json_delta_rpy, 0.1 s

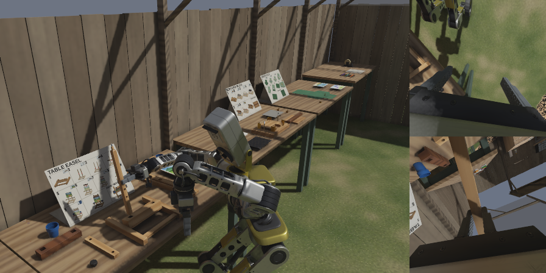R 573 -87 243, 72 70 -1, -68 70 22, 20. L 326 397 339, 0 0 -100, 0 100 0, 110. Base. Camera 413 1347 1036, -15 -91 -38, -99 16 0

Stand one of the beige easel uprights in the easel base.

{"right": {"position": {"x": -0.5, "y": 0.7, "z": -2.1}, "rotation": {"roll": -0.1, "pitch": -0.7, "yaw": 0.0}, "grip": 0.00}}
